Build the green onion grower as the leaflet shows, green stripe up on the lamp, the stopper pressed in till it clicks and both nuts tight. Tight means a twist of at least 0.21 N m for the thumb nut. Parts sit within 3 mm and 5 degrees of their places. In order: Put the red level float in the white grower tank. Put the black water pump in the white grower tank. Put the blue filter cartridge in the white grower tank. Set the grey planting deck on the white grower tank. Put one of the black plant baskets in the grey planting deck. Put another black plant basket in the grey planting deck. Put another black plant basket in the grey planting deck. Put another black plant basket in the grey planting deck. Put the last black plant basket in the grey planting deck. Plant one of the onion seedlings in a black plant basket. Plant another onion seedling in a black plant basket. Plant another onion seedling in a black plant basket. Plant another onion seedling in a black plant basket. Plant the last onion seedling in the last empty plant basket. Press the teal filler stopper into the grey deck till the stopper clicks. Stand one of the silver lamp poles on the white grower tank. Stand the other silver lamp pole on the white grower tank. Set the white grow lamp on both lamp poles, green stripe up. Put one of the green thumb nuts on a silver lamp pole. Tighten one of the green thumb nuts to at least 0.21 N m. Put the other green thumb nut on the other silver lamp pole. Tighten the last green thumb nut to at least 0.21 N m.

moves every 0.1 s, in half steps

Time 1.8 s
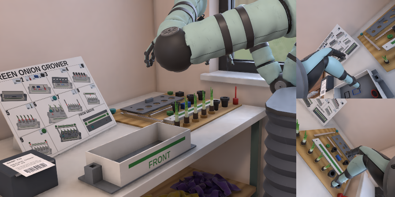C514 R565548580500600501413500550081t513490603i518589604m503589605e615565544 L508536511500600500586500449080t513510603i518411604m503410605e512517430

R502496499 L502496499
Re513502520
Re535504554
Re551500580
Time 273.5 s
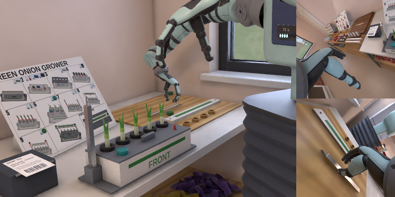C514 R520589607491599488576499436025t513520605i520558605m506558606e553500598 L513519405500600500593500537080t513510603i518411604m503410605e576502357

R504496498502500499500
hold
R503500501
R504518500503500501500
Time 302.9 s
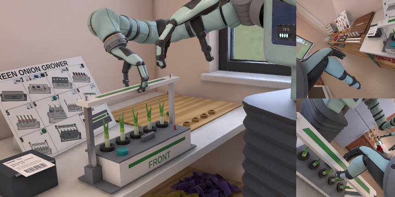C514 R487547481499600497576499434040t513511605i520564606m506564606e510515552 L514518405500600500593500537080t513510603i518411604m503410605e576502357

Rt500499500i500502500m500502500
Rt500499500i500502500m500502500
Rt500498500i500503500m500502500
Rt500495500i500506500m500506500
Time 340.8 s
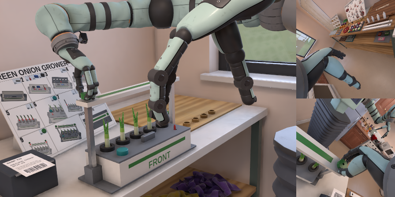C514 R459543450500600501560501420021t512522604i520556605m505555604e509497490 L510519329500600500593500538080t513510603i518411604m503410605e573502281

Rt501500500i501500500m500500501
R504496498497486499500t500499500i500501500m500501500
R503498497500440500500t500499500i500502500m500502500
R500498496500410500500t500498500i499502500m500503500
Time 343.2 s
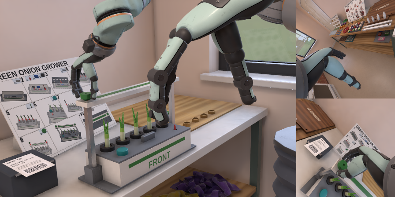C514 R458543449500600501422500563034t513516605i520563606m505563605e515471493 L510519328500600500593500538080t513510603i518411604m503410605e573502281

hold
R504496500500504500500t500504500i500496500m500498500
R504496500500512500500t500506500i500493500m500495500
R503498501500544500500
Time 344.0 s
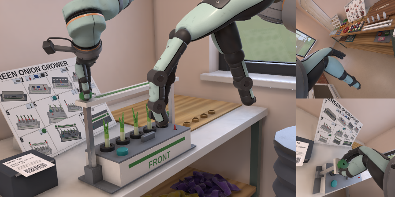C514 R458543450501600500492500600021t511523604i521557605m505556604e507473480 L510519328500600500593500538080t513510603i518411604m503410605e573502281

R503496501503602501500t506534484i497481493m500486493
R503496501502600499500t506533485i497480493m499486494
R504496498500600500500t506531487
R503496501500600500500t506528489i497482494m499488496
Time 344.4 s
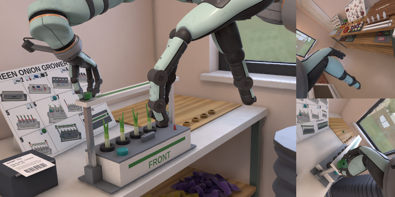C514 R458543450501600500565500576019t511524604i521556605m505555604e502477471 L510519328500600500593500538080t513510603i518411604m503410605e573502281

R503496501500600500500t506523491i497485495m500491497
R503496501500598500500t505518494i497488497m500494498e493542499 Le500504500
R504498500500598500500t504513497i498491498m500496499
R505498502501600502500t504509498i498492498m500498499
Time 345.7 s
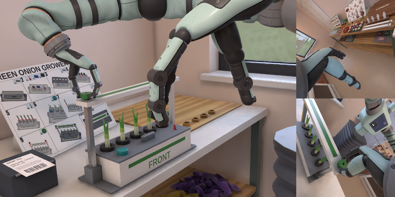C514 R459543450500600499597499474020t513523604i520557606m505555604e503491477 L510519328500600500593500538080t513510603i518411604m503410605e573502281

R506498499501564502500
R505498502500592500500t503515496
R503496503500600500500t503516496i499488497
R503496501498578501500t501508498i499494498m500498499
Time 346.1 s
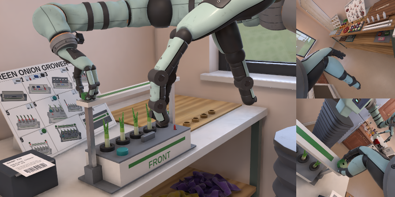C514 R459543450500600501565501424021t513522604i520557606m505555604e509497490 L510519328500600500593500538080t513510603i518411604m503410605e573502281

R502496499497536499500t500500499i499500500m500499500
R504496498497486499500t500499500i499501500m500501500
R503498497498438501500t501499500i500502500m500502500
R502498495501410502500t501499500i500502500m500503500
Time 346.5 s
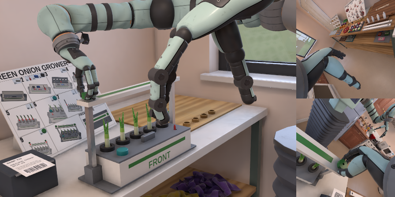C514 R459543450500600499570499428025t513520604i520559606m505556605e508497489 L510519329500600500593500538080t513510603i518411604m503410605e573502281

R503496497501402502500t500498500i500503500m500503500
R504494498500400500500t500495500i500505500m500505500
R504494500503398501500i500503499
R504494500503398501500t500497500
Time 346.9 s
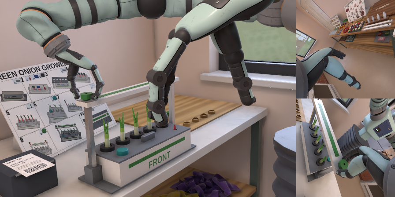C514 R459543450500600499600500496033t513517604i520563606m505561605e502488474 L510519328500600500592500538080t513510603i518411604m503410605e573502281

R504494498503398501500t500499500m501502501
R504494498503398501500
R504496500502398499500
R504496500502400499500
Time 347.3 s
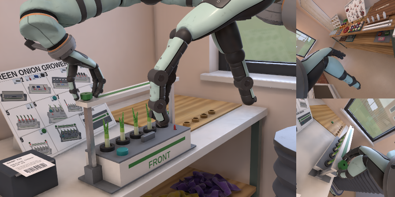C514 R458543450501600500573500568035t513515604i520563605m506563606e502480470 L510519328500600500593500538080t513510603i518411604m503410605e573502281

R503496501500400500500
R503496501500400500500e514482531
R504496498500400500500
R504498498500400500500
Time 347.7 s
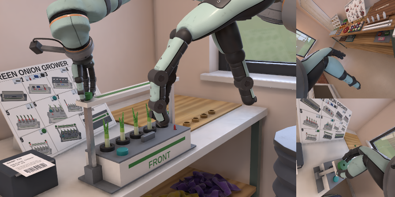C514 R458543450501600500504499600035t513515604i520563605m506563606e505474477 L510519328500600500593500538080t513510603i518411604m503410605e573502281

R504496500498402501500
R504496500498402501500
R503496501500402500500
R503496501500424500500
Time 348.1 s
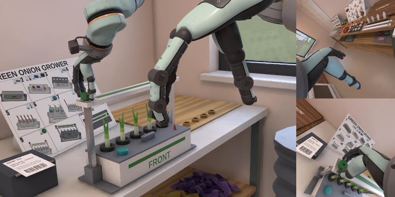C514 R458543449501600501433499575035t513515604i520563605m506563606e513472490 L510519328500600500593500538080t513510603i518411604m503410605e573502281

R503496501498464501500
R502498499
hold
hold
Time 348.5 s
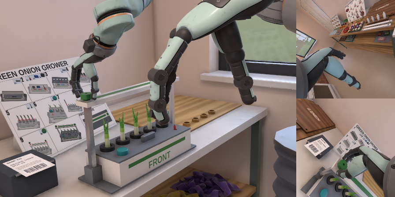C514 R458543449500600501422500563035t513515604i520563605m506563606e515472494 L510519328500600500593500538080t513510603i518411604m503410605e573502281

hold
R503494501500504500500t500503500i500498501m500497500
R503494501500512500500t500505500i500496501m500494500
R503496501500544500500
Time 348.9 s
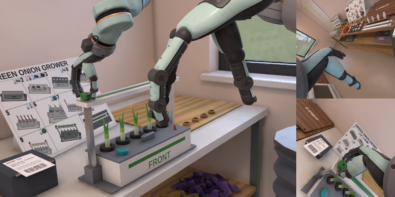C514 R458543449500600500425500566031t513518604i520562606m506560606e515472493 L510519329500600500593500538080t513510603i518411604m503410605e573502281

R503498501500578500500t500504500i500494500m500494500
R501498497501594502500t500504500i500495500
R500498496503600501500t500499500i500498500m500499500
R503498497502602499500t502515496i499492498m499493497
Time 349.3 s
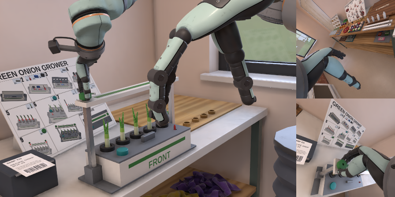C514 R458543450500600500482500598025t512520605i520557606m506556606e507473481 L510519328500600500593500538080t513510603i518411604m503410605e573502281

R504498500500602500500t504529489i498486495m499486494
R503498501500602500500t505534485i498483493m499484492
R503498501500602500500t505530487i498484494m500486493
R504496500500600500500t505529489m500486494
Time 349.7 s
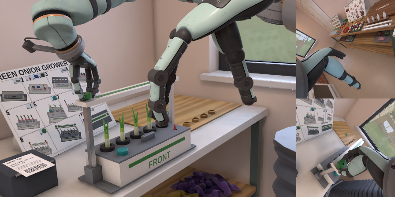C514 R458543450501600500557500582020t512523604i520556605m505554605e502478471 L510519328500600500593500538080t513510603i518411604m503410605e573502281

R504496500500600500500t504526490i498485496m499487495
R502496499500600500500t504523492i498487496m499489496
R503498501501598502500t504518494i498490497m499492497
R504498500501598502500t503514497i498492498m500494498e505548531
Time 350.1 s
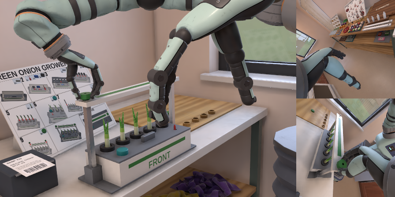C514 R459543450500600500598500519020t512522604i521556605m505554605e501485470 L510519328500600500593500538080t513510603i518411604m503410605e573502281

R503498503500592500500t503510498i498494499m500496499
R504498505498558501500t502508498i499495499m500497499
R503498503498520501500t502507499m500498499
R504498498t502506499i499496499
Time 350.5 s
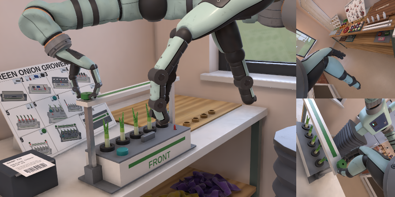C514 R459543451500600499596500474022t513521604i520557606m505554605e503491477 L510518329500600500593500538080t513510603i518411604m503410605e573502281

Rt502509498i499495499m500497499
R504498498500506500500t502514496i499493498m500495498
R503498501500542500500t502515496i499492498
R503500501501580502500t502516496i499491498m499493498
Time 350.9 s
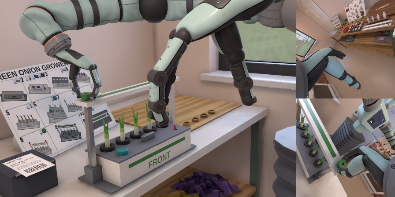C514 R459543450500600500592500461021t513521604i520557606m506554605e504493480 L510519328500600500593500538080t513510603i518411604m503410605e573502281

R503500503501598502500t502517495i499490497m499493497
R504498505498594501500t502513497i499493498m500495498
R503498503496558502500t501504499i499498499m501498499
R502498499498510501500t501499500i500501500m501501500
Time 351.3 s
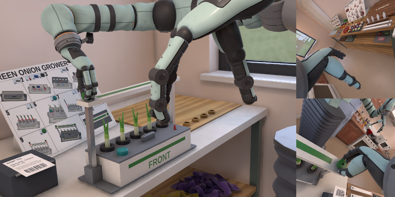C514 R459543450499600500553500415022t512521604i520557605m505554605e511500493 L510518329500600500593500538080t513510603i518411604m503410605e573502281

R503500497500460500500t501498500i500501500m500501500
R503498497500422500500t500498500i500502500m500502500
R503496497500404500500t500498500i500503500m500503500
R503494497500400500500t500495500i500505500m500507500
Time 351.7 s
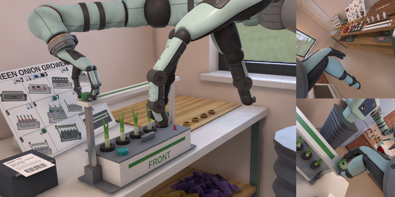C514 R459544450500600499587500450027t513519604i520559605m506557605e505495483 L510519328500600500592500538080t513510603i518411604m503410605e573502281

R504494498501398502500t500496500
R504494500503398501500t500498500i500502500
R506494499503398501500
R505494498503398501500
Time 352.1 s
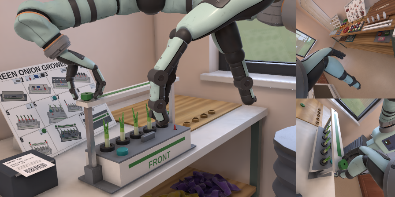C514 R459543450500600499597500525035t513516604i520563606m506562605e501485471 L510519328500600500593500538080t513510603i518411604m503410605e573502281

R504496500502398499500
R504496500502400499500
R504496500501400502500
R504496498500400500500
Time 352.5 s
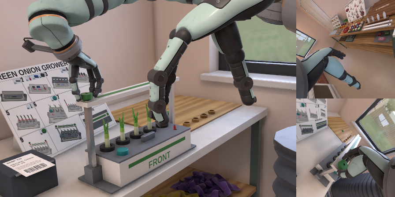C514 R458543450500600500551500586034t513516604i520563606m506563605e503477472 L510519328500600500593500538080t513510603i518411604m503410605e573502281

R502496499502400499500e516480530
R502496499500400500500
R504496500500400500500
R503496501500402500500
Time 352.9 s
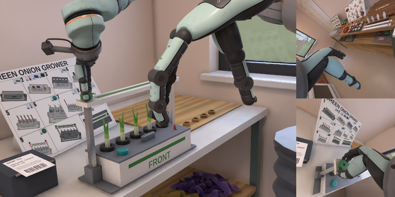C514 R458543449501600501475499597034t513516604i520563606m506563605e508473481 L510519328500600500593500538080t513510603i518411604m503410605e573502281

R503496501498402501500
R504496500498408501500
R504498500500444500500
R503498501
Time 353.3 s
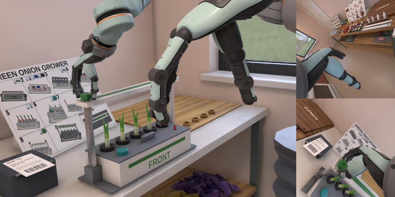C514 R459543449500600501423499564034t513516604i520563606m506563605e515472493 L510518329500600500593500538080t513510603i518411604m503410605e573502281

hold
hold
R502496499
hold
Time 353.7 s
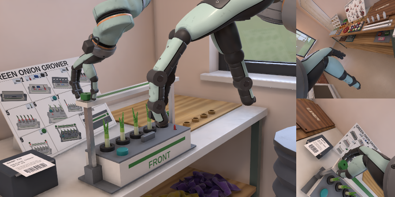C514 R458543449500600501423499564034t513516604i520563606m506563605e515472493 L510519328500600500593500538080t513510603i518411604m503410605e573502281

Rt500506500i500494500m500495500
R503496501498502501500
R501496502498524501500i500494500m500495500
R501498502500562500500t500504500i500496500m500496500
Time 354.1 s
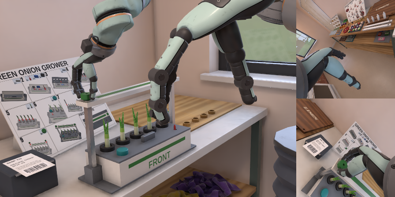C514 R458543450500600500428500569025t513520604i520558606m506558605e514472492 L510518329500600500593500538080t513510603i518411604m503410605e573502281

R502498499500590500500t501514497i499492498m499494498
R501496497500600500500t503529489i498485495m499488495
R501496497502600499500t506537482i497481492m499484492
R502496499502600499500t506532485i497483493m500486494
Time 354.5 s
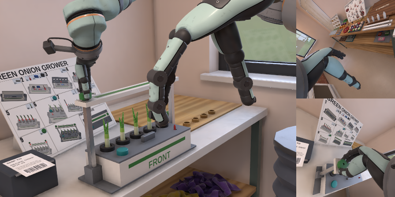C514 R458543450500600500492500600019t511524604i521556605m505555604e506474479 L510519328500600500593500538080t513510603i518411604m503410605e573502281

R504496500500602500500t507530487i496481494
R504496500500602500500t506526489i497483495m499487495
R504496500500600500500t506522492i497485496m499489497
R504496500500598500500t504517495i498488497m499492498
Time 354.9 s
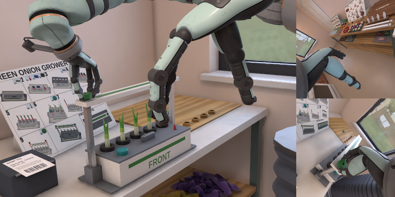C514 R458543450500600499565500576020t512524604i521557606m505555605e502479471 L510519328500600500593500538080t513510603i518411604m503410605e573502281

R503496501500598500500t504512496i498490497m500495498
R502498499500600500500t503509498i498492498m500497499e495544502 Le500504500
R503498501500600500500t503507498i498493498m500498499
R503498503500598500500t502506499i498494499m500499500
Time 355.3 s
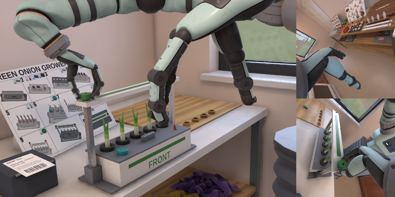C514 R459543450500600499600500509022t513522604i520557606m505555605e501487472 L510519328500600500593500538080t513510603i518411604m503410605e573502281

R504498505500576500500t502508498i499493498
R505496502498536501500t503512497i499492498m500497499
Rt503514496i499491497m500496498
Rt503516496i498490497m500495498
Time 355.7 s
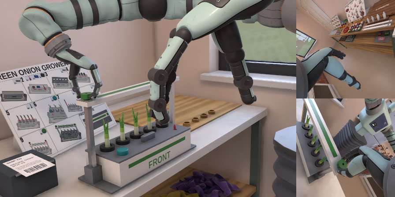C514 R459543451500600499597499474021t513522604i520556606m505555605e503491477 L510519329500600500593500538080t513510603i518411604m503410605e573502281

hold
Rt503519495i498489497m500494498
Rt503519494i498488497
hold
Rt503516495i499489497m500495498
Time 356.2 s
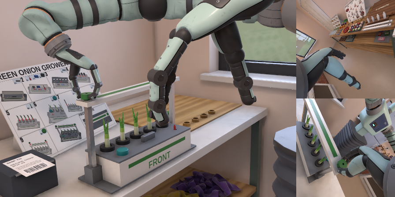C514 R459543450500600499597500475021t513523604i520557606m505555605e503491477 L510519328500600500593500538080t513510603i518411604m503410605e573502281

Rt503514496i499490497m500496498
Rt503512497i499491498m500497499
Rt503511497
R504498498500508500500
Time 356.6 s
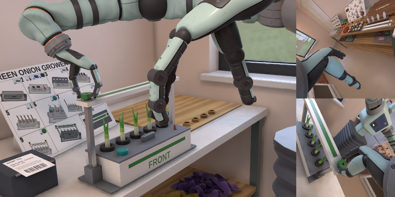C514 R459543450500600499597500475021t513522604i521557606m505555605e503491477 L510519328500600500593500538080t513510603i518411604m503410605e573502281

R504498500500542500500
R504498500501580502500t502510497m501498499
R505498502500598500500t502511497
R503498503498596501500t502509498i499494498
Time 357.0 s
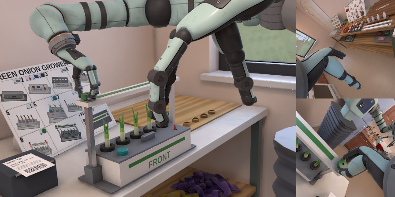C514 R459543450500600500572500431021t512522604i521556606m505555605e508497488 L510519328500600500593500538080t513510603i518411604m503410605e573502281

R503496501498558501500t501503500i499498500m499499500
R502496499497510499500t501500500i500501500m499500500
R501498497498460501500t501499500i500502500m499501500
R502498495501422502500t501498500i500502500m500502500
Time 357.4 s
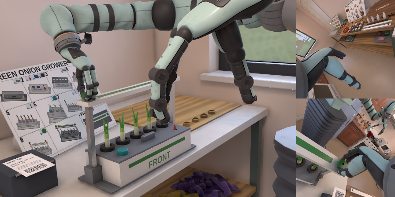C514 R459543450499600499564499423024t513520604i521558606m505556605e509498491 L510518329500600500593500538080t513510603i518411604m503410605e573502281

R503496497502404499500t500498500i500502500m500503500
R504496498502400499500t500495500i500506500m500506500
R504494498501400502500
R504494500501398502500t500497500i499503499
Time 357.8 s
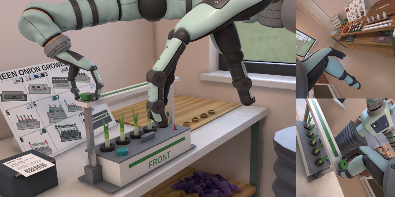C514 R459544450500600498599500486033t513516604i521563606m505561605e502490475 L510519328500600500592500538080t513510603i518411604m503410605e573502281

R506494499503398501500t500499500i499500499m501502500
R504494500503398501500
R504496498503398501500i500499500
R504496498502398499500
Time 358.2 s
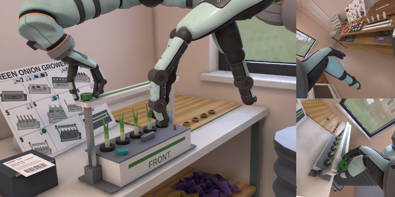C514 R458543450500600499580500560035t513515604i520563605m506563605e501481470 L510519328500600500593500538080t513510603i518411604m503410605e573502281

R504496500500398500500e510474517
R504496500501400502500t500501500
R503496501501400502500
R503496501500400500500
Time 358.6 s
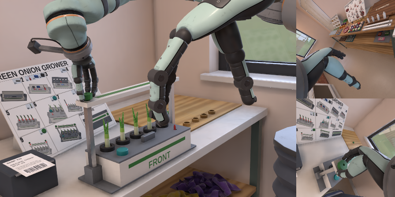C514 R458543450500600500514500599034t513516604i520563605m506563605e505475476 L510519328500600500593500538080t513510603i518411604m503410605e573502281

R504496500500400500500
R504496498500402500500
R503496501500402500500
R503496501500408500500
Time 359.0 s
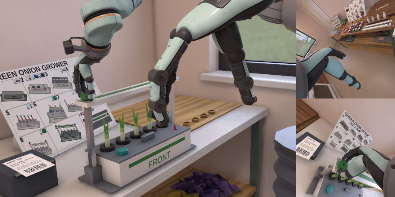C514 R458543449500600501441500580034t513516604i520563605m506563605e512472489 L510519328500600500593500538080t513510603i518411604m503410605e573502281

R504496500498444501500
R503496501498482501500
hold
hold
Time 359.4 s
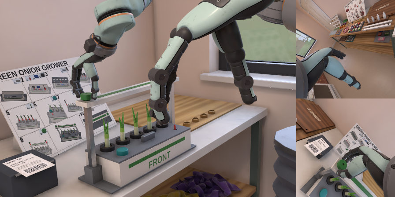C514 R459543449500600501422500563034t513516604i520563605m506563605e516472494 L510519329500600500593500538080t513510603i518411604m503410605e573502281

hold
hold
hold
R503498501
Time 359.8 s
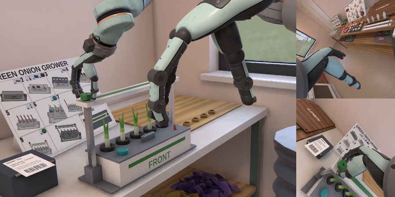C514 R459543449500600500422500563034t513516604i520563605m506563605e516472494 L510519328500600500593500538080t513510603i518411604m503410605e573502281

hold
R502496499
hold
hold
Rt500505500i500494500m500495500
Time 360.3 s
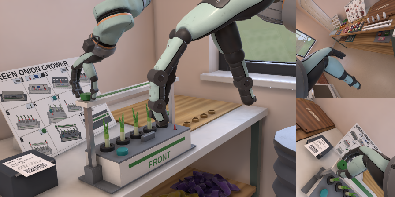C514 R458543449500600500422500563034t513516604i520562605m506563605e516472494 L510519328500600500593500538080t513510603i518411604m503410605e573502281

Rt500510500i500490500m500490500
Rt500504500i500498500m500499500
Rt501513497i499495499m499495499
Rt502523492i498490496m499492496
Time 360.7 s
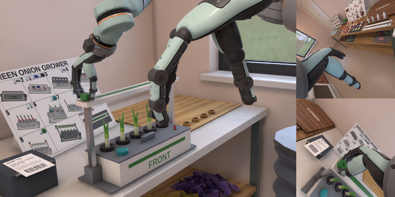C514 R458543449500600500422500563023t513522604i520558606m505558605e516472494 L510519328500600500593500538080t513510603i518411604m503410605e573502281

Rt503528489i498485495m499487495
R502498499500514500500t502525490
R501500497500538500500t502519494i499487497m500490497
R503502497502554499500t502518494m500491497
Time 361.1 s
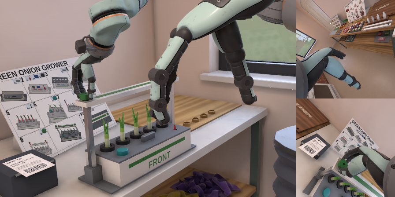C514 R458543449500600500436500577021t511524604i521558605m505557604e513472491 L510518329500600500592500538080t513510603i518411604m503410605e573502281

R503502497502560499500t503520493i498486496m500490497
R502502499500562500500t504524491i497485495m500489496
R503502501500562500500t505526489i497484495m500488495
R503502501500560500500t506526489
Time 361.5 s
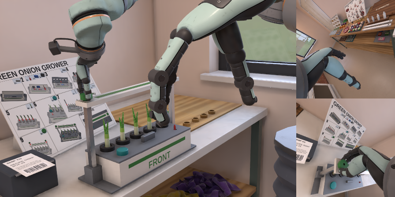C514 R458543449500600500477500597020t510524604i520557605m505556604e508473482 L510519328500600500593500538080t513510603i518411604m503410605e573502281

R501502502500560500500
R501502502502560499500
R502502499502560499500
R502502499500562500500
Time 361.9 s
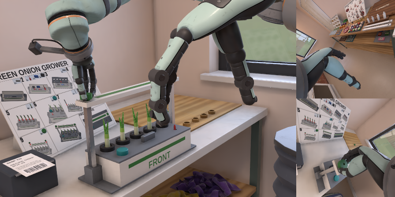C514 R458543450501600501523499597020t511524604i520557605m505556604e504475475 L510519328500600500593500538080t513510603i518411604m503410605e573502281

R503500501500562500500
R503500501500560500500e489524481
R503502501500560500500
R502502504500560500500t507526490
